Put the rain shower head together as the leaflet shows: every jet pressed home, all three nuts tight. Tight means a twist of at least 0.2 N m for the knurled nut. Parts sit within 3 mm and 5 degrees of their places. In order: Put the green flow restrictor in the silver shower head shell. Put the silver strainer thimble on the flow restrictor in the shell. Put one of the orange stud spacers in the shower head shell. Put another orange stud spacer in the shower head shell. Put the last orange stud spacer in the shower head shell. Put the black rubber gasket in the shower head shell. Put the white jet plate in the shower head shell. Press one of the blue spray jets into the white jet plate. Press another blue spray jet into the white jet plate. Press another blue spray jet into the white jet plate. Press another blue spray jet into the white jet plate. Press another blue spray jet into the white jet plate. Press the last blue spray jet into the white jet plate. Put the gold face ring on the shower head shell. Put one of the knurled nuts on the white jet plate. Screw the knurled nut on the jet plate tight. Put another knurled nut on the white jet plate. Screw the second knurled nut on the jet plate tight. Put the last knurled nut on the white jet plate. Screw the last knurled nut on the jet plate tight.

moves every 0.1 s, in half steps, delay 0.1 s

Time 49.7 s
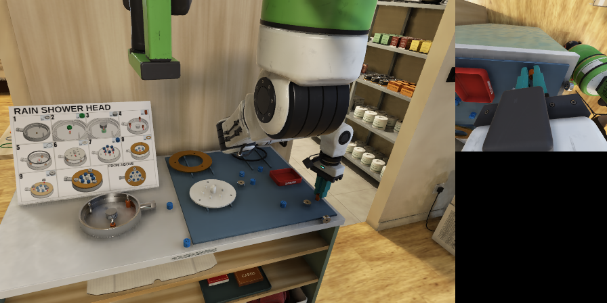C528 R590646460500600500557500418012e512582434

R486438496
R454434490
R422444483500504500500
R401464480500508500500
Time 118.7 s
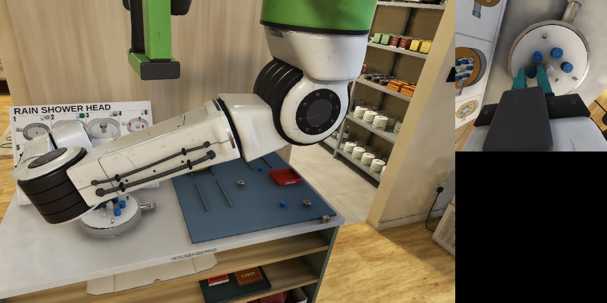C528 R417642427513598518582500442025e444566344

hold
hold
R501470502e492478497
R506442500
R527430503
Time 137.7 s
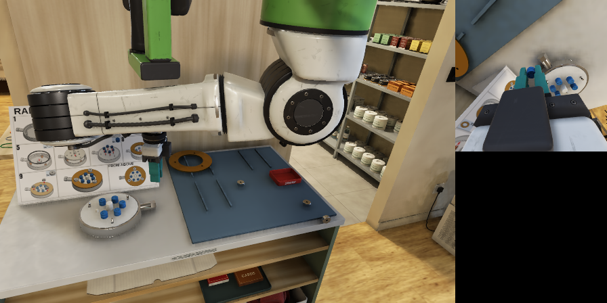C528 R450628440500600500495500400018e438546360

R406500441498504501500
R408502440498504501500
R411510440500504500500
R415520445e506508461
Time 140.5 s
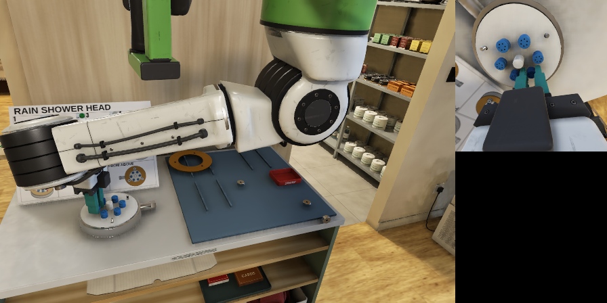C528 R417641419500600500491500400018e440553345

hold
hold
R500500500500500500514
R500502500500500500507
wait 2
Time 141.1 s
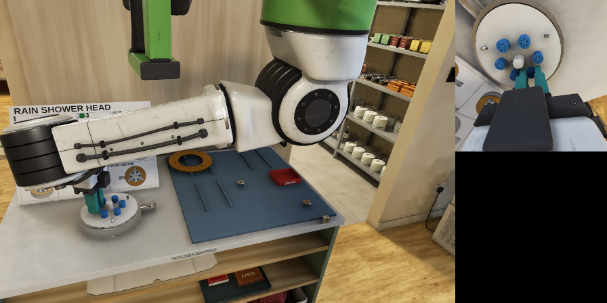C528 R416641419500600500491500400021e440553345

hold
hold
hold
hold
R502470499
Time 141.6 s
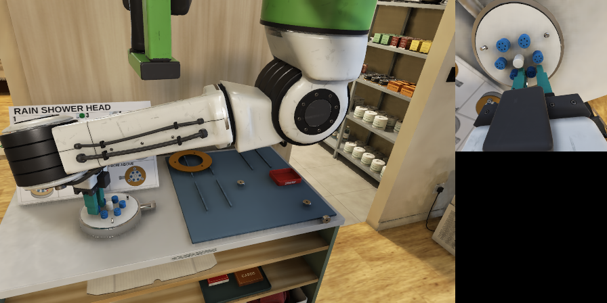C528 R416641419500600500491500400025e440553345

R505440503500502500500e492462494
R528440526500506503500e491458505
R557460551500510506500e491470529
R571478566502518511500e493484541
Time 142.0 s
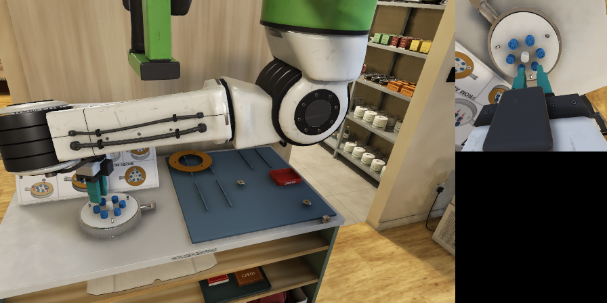C528 R423631424498600500487500401025e438546347

R568490566504528517500e497506537
R566496564506532519500e500516540
R565498565506532519500
R562496568507532520500
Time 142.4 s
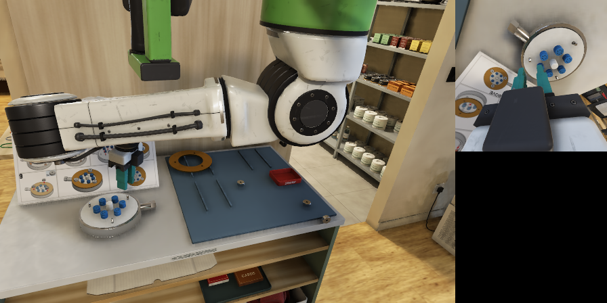C528 R437629438485599505466500406025e438547356

R560498569507532520500
R559498571509532519500
R557498575510532518500
R554498577513532518500
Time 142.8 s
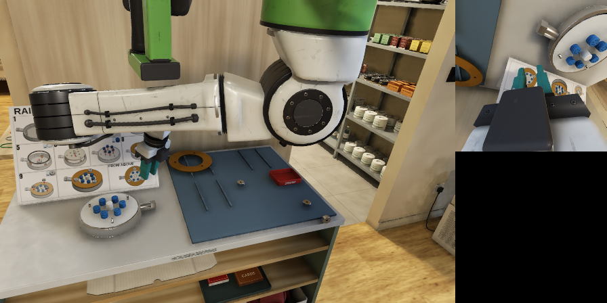C528 R449629453474595516445499416025e439547370

R551498580514532517500
R550496581515532514500
R550496584515532514500e514498559
R546496587516532515500
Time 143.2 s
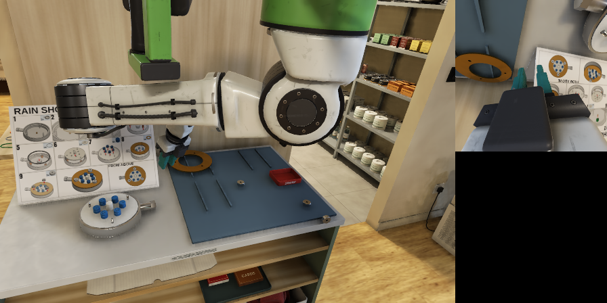C528 R460629471469589533427500432025e441547383

R544498587517534514500
R542500588518534511500
R541506586518532511500
R542516585516528510500
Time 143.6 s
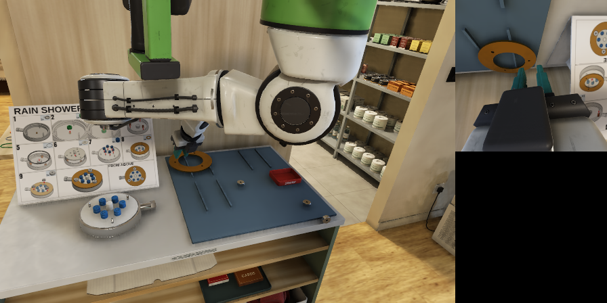C528 R469629490471581551413499451025e446549394

R540528579514524507500
R529540557511514504500
R513544531
R504530510
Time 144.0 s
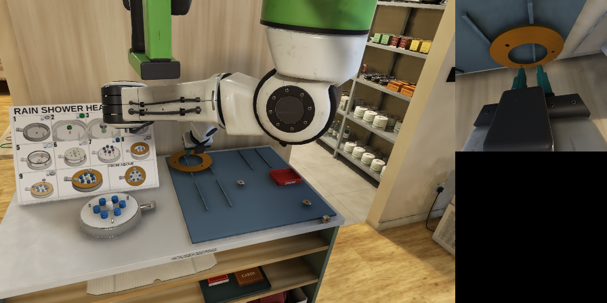C528 R475637503475576559408499461025e452556403

R501510502500502500500
hold
R499498498500500500500
R500502503500500500540
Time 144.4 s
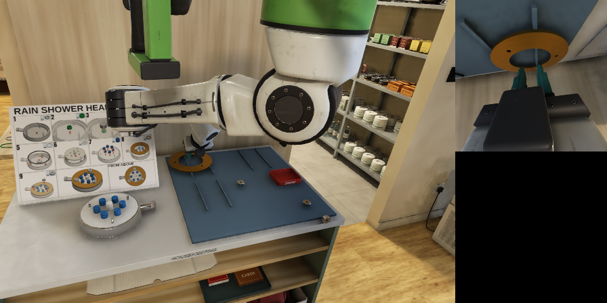C528 R475638503475576560407499462025e452557403

R495516515500500500540
R488530526499502498540
R488534529499502498540
R491528524500502500540
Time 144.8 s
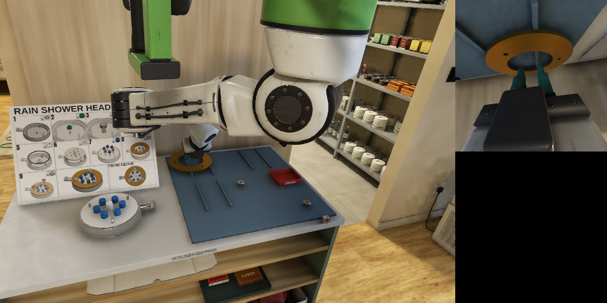C528 R473643508476577559407500463036e455559406

R496516511500500500532
hold
hold
hold
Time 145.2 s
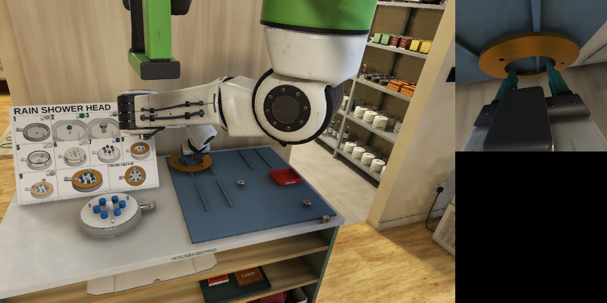C528 R473645509476577559407500463068e456560407

hold
hold
R498500501500500500526
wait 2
R502500499
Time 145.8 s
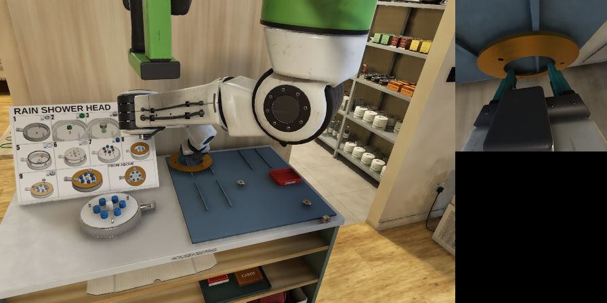C528 R472645509476577559407500463068e456560407

hold
hold
hold
hold
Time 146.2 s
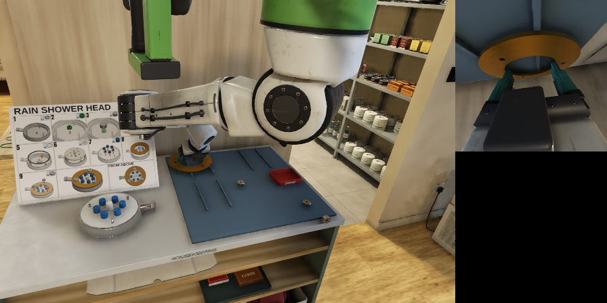C528 R473645509476577559407500463081e457560408

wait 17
R500470497
R499440490500498500500
R502420466503490500500
R509430437501480502500
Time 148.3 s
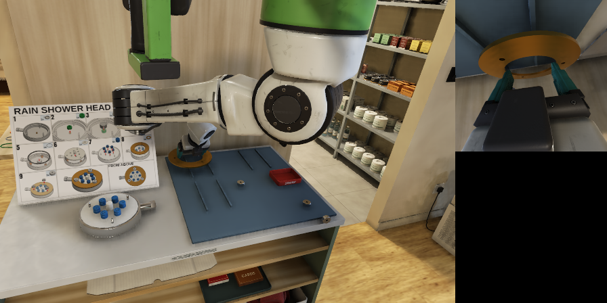C528 R473636506474577559408500460081e453555404

R510450420500472500500
R508468418500466500500
R507484417500462500500
R509492416501460502500
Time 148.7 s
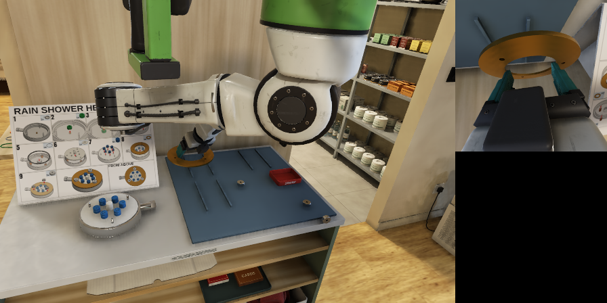C528 R475629488461577551420500440081e449555397

R505496414501460502500
R503496412500462500500
R496496413500462500500
R490498413500462500500
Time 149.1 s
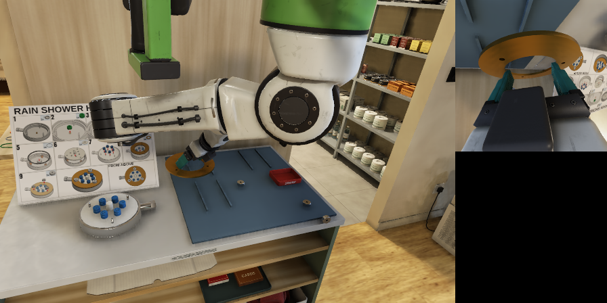C528 R475629470448577538441500419081e448560392

R479498415500462500500
R470496417500460500500
R460496424500460500500
R448496431501462502500
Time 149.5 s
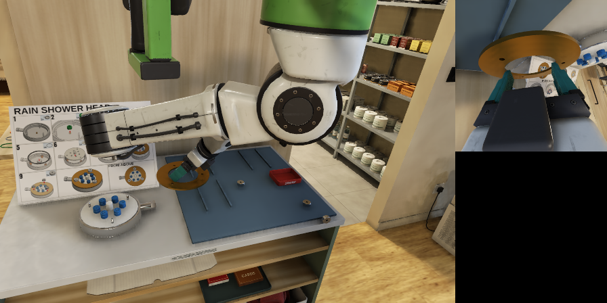C528 R469629453440577522466500406081e446563383

R436496439500462503500
R431498448498462501500
R426496461500462500500
R423496469500460500500
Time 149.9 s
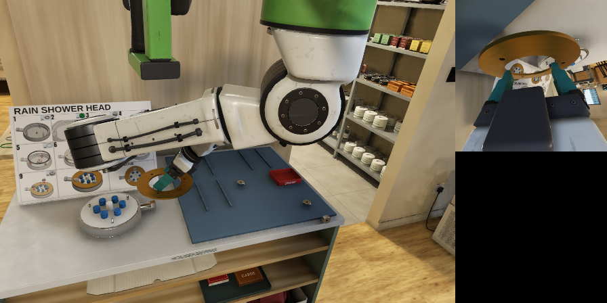C528 R454629442436577504493500400081e444564374

R421496476500460500500
R422496483500462500500
R420496485498462501500
R420496487500464503500
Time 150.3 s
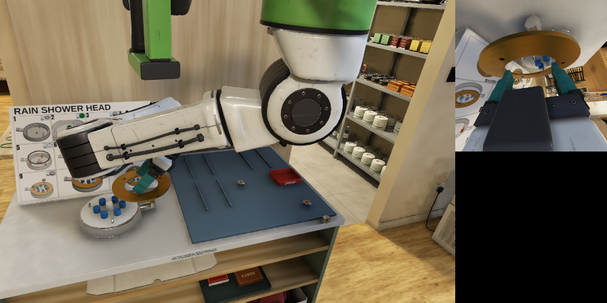C528 R437629437438577485523499403081e444565370

R417498490501468502500
R413502491500472500500
R427508492500484500500
R446510496501494502500
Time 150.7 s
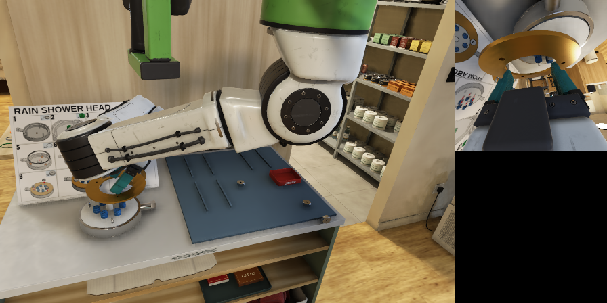C528 R420631435442577473542499409081e444565371

R472506498
hold
hold
hold
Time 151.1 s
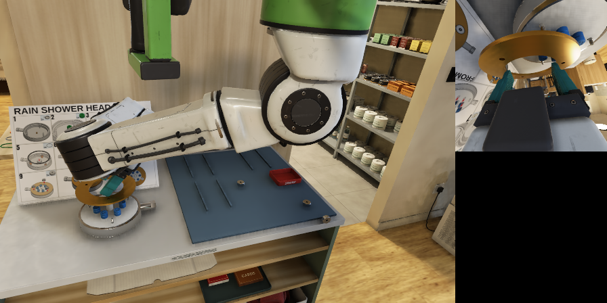C528 R416632435442577473542500409081e444565370

hold
R513494478
R525494452
R530494440498500501500
R526498445
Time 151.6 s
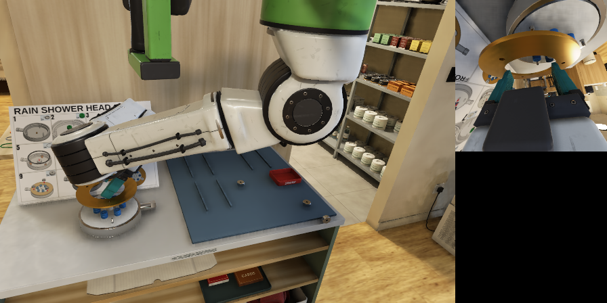C528 R418632430442577473542500409081e443565366

R518502463
R510506481
R505508493
R503508497
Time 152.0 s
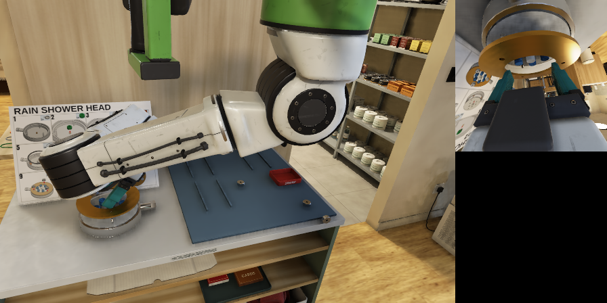C528 R422633422442576473542500409081e444566358

R502508499
R501508502
R500506500
R500506500
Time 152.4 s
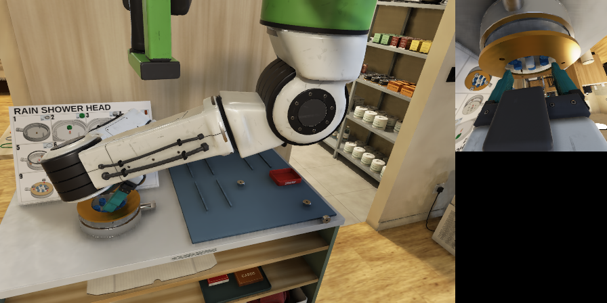C528 R423636422442577473542500409081e444568358

R502510499
R503512500
R501508502
R500502500
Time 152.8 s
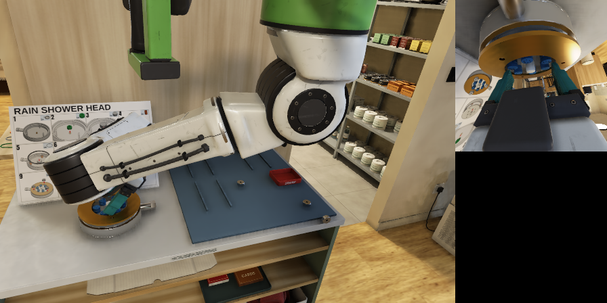C528 R423638422442577473542499409081e445569359

hold
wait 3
R501496502500500500492
hold
hold
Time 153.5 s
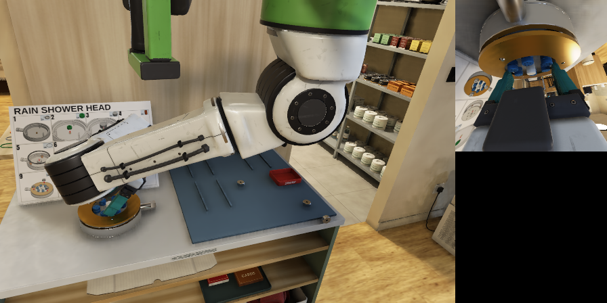C528 R422639422442577473542499409081e445569359

hold
hold
hold
hold
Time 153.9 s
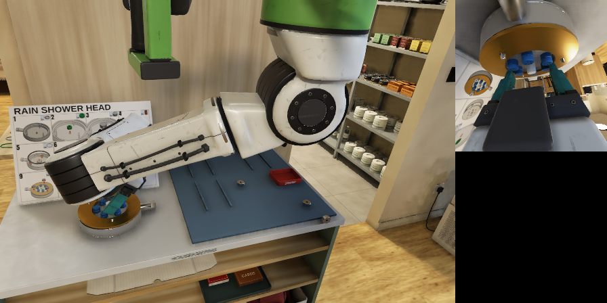C528 R422638422442577473542499409073e445569359

hold
hold
R495484497e493486498
R486470493e489476494
R473474487
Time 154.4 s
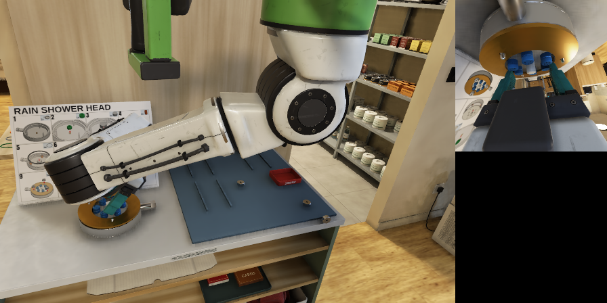C528 R422637422442577473542499409073e444568359

R457490481
R449498478
R450502480
R467512486
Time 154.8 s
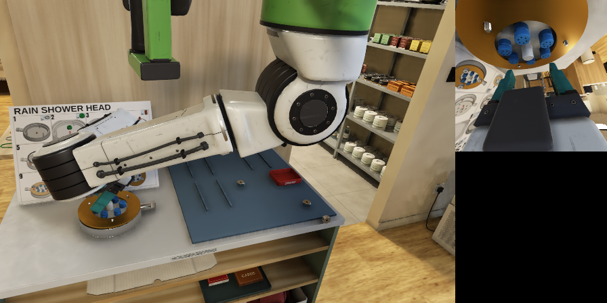C528 R413634417442577473542499409073e443564354

R482520492
R495520497
R499514498
R500512500
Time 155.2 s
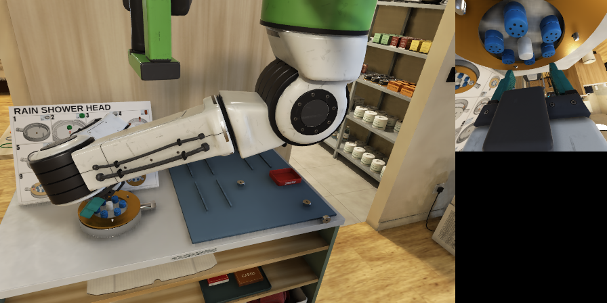C528 R409638416442577473542499409073e443566353

R500512500
R500512500500500500500
hold
R500512500
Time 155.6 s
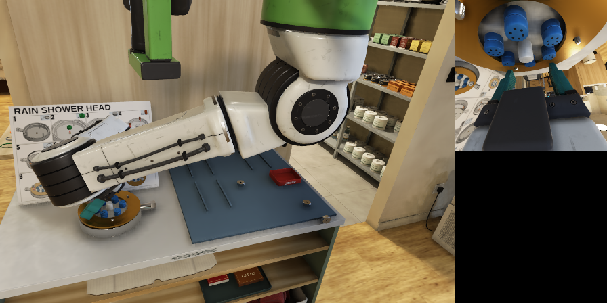C528 R409638416441576473542501409073e443566353

hold
hold
R500510500
R500506497
hold
R499506496
hold
hold
R500508497
R500510497
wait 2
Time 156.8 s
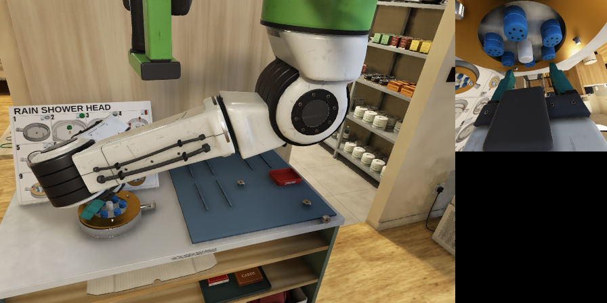C528 R409638416441576474542501409073e443566352

R500508497
R499506496
hold
R499506493
R498506491
R498506491
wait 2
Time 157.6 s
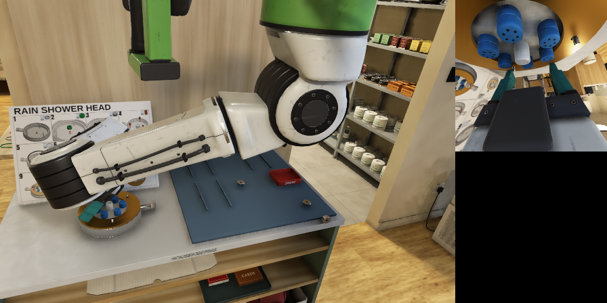C528 R409639415441576473542500409073e444566352

hold
hold
R500472500
R507446502
R534446515502494499500
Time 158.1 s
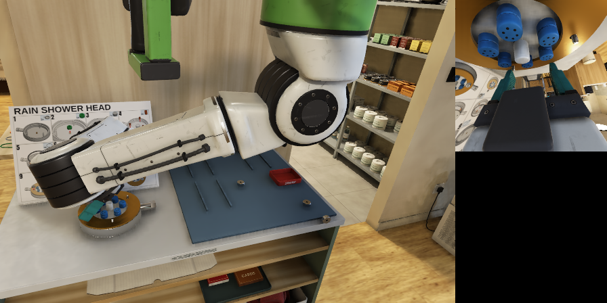C528 R409635415441576473542500409073e443563351

R570466532502486496500e497496540
R592482542505468490500e498496571
R598492542508450488500e498490586
R601498542511440485500e501486587
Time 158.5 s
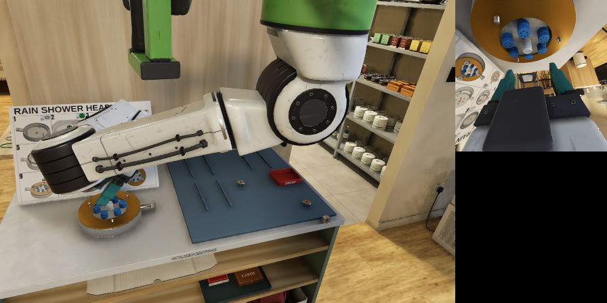C528 R424629421450580466556500417073e442562363

R605502544514438485500e506490577
R603504545515436487500e508490567
R605504547516434488500e509490559
R603502548518434490500e509490550
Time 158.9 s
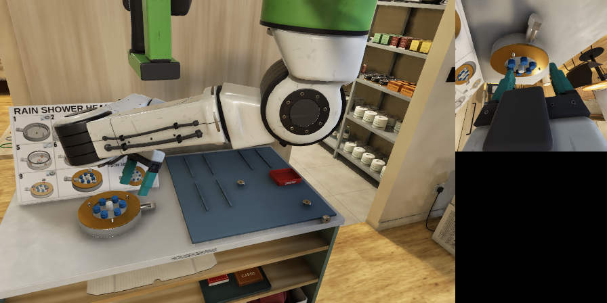C528 R446629431475587458587501450073e443559378

R603502551519434491500e507488542
R601502552520434496500e507488539
R601502552520434499500e511506528
R600502554521436500500e516528518
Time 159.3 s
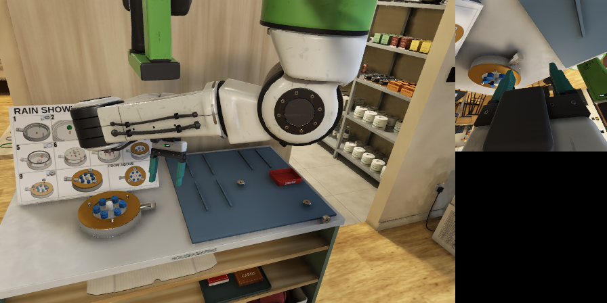C528 R467629442497593464600501496073e445558386

R600504554521436500500e519538515
R598502555520436504500
R595500555519434507500
R594500553518434508500
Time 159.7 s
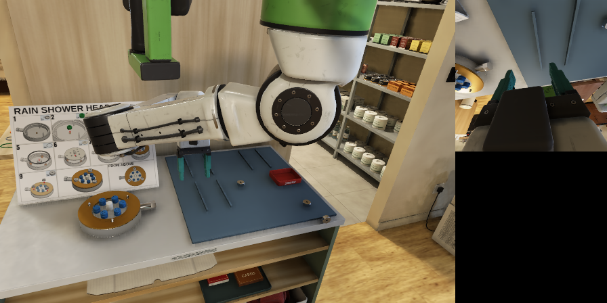C528 R485630452508597478593501536073e448564390

R593502552518436511500e531526542
R593504552516438512500e537518555
R590508552513438512500
R583518547511450512500
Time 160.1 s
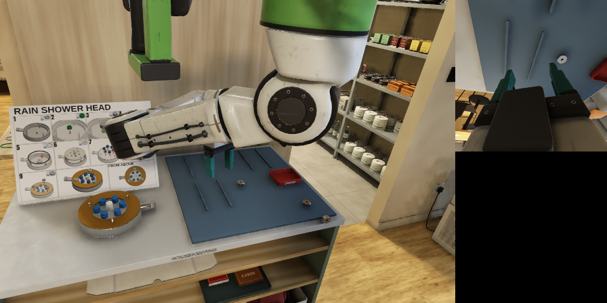C528 R508630465505600495562500578073e458571402

R575528541506464510500
R553534528504480505500
R529536515
R511524506e509504508
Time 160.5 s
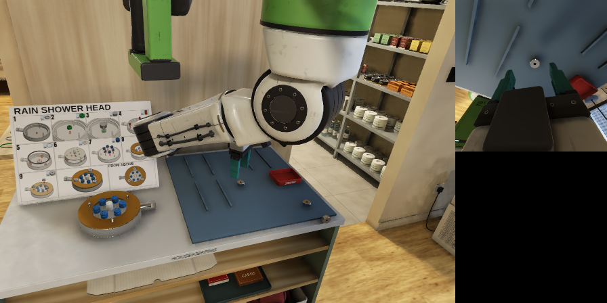C528 R521637473500600500543500590073e467576410

Re501496504
hold
R499498498500500500500
R502502499500500500467
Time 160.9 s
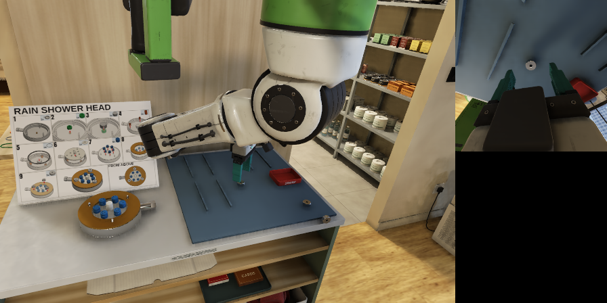C528 R522639473500600500543500590073e467575411

R502520499
R499538498
R499542498
R500534500
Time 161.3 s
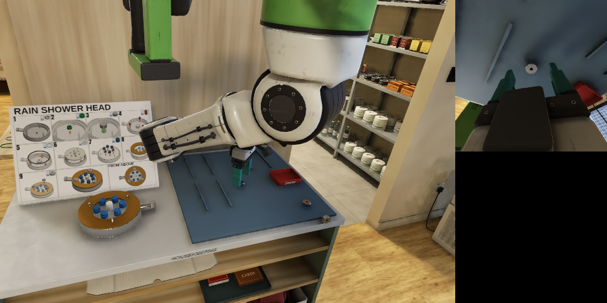C528 R522645473500600500543500590068e468578410

R502518499
hold
hold
R500500500
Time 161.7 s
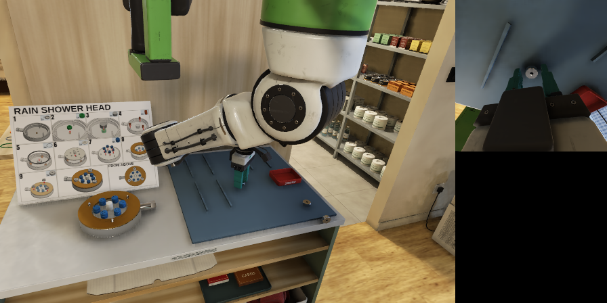C528 R522648473500600500543500590040e469580410

hold
hold
hold
R500498500500500500475
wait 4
